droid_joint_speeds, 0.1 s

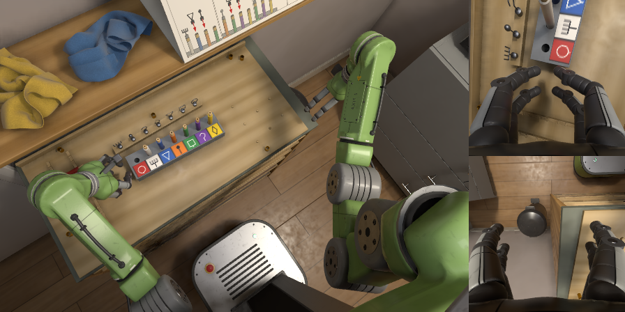R joints 42 -19 90 42 119 149 -12, 389 -471 75, 0 0 -100, 0 100 0, 126, tips 18 -74 147, 18 74 147, -18 74 147, -18 -74 147. L joints 8 -18 79 54 69 -131 53, 535 170 74, 21 -33 -92, -98 -14 -17, 18, tips 19 17 147, 18 -17 147, -18 -17 147, -18 17 147. Torso joints 654. Base. Camera 251 58 894, 18 -21 -96, -56 -83 8

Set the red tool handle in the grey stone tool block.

[0.00, 0.00, 0.00, 0.00, 0.00, 0.00, 0.00, 0.00, 0.000, 0.000, 0.000, 0.000, 0.000, 0.000, 0.000, 0.000, 0.000, 0.000, 0.000, 0.000, -0.36, -0.02, -0.20, 0.33, -1.13, 0.02, -0.13, 0.86, 0.000, 0.000, 0.000, 0.000, 0.000, 0.000, 0.000, 0.000, 0.000, 0.000, 0.000, 0.000, 0.000, 0.000, 0.000, 0.00]
